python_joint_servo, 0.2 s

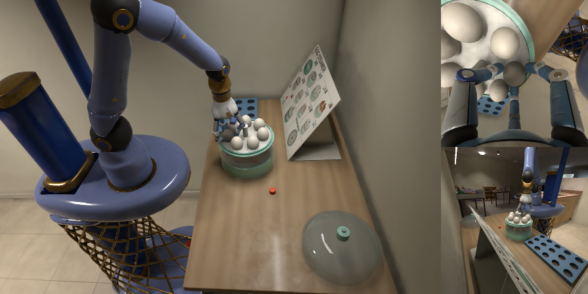R joints 1 19 40 128 -20 39 -125, 347 197 154, 0 0 -100, -100 4 0, 43, tips 0 -30 146, 26 14 147, -26 15 146. Torso joints 565. Base. Camera 518 -543 780, -20 72 -67, 98 15 -13
arm.servo_j([0.023, 0.334, 0.703, 2.228, -0.344, 0.685, -2.178])
arm.gripper.move(0.043)
arm.move_thumb(0.000, -0.030, 0.146)
arm.move_index(0.026, 0.014, 0.147)
arm.move_middle(-0.026, 0.015, 0.146)
torso.move(0.565)
base.move(0.000, 0.000, 0.000)

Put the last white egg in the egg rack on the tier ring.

arm.gripper.move(0.045)
arm.move_thumb(0.000, -0.031, 0.147)
arm.move_index(0.027, 0.016, 0.147)
